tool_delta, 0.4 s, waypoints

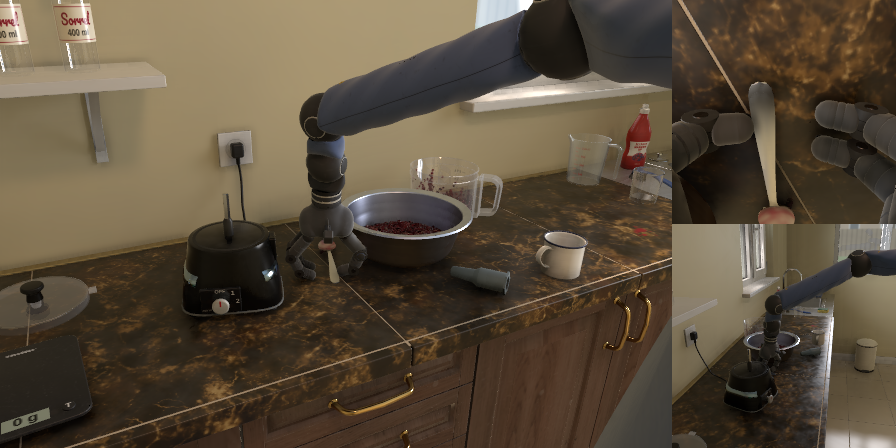R -21 556 1019, -1 99 13, -100 -1 -1, 45, tips 0 -35 159, 15 32 160, -15 33 160. Camera 1471, 0 39 92, 100 0 0

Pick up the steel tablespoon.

R500499501500500500491t500507500i500492501m500492500
